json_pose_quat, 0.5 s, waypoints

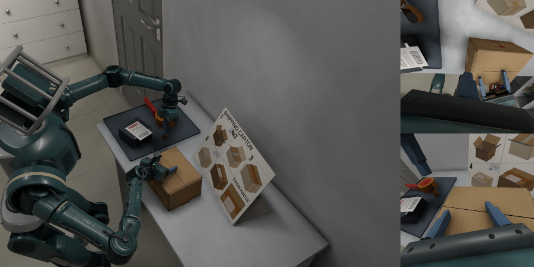R 493 15 139, 63 60 -49, 69 -72 0, 80. L 509 145 202, -19 -27 -94, 30 -93 21, 0. Base. Camera 350 -1011 1327, 19 69 -70, 98 -22 5
{"right": {"position": [0.493, 0.015, 0.139], "rotation": [0.189, -0.800, -0.322, -0.469], "gripper": 0.080}, "left": {"position": [0.509, 0.145, 0.202], "rotation": [0.123, 0.976, 0.140, -0.116], "gripper": 0.000}, "base": [0.000, 0.000, 0.000]}

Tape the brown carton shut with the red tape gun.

{"right": {"position": [0.493, 0.015, 0.135], "rotation": [0.187, -0.804, -0.321, -0.464]}, "left": {"position": [0.477, 0.269, 0.189], "rotation": [0.109, 0.984, 0.131, -0.059]}}
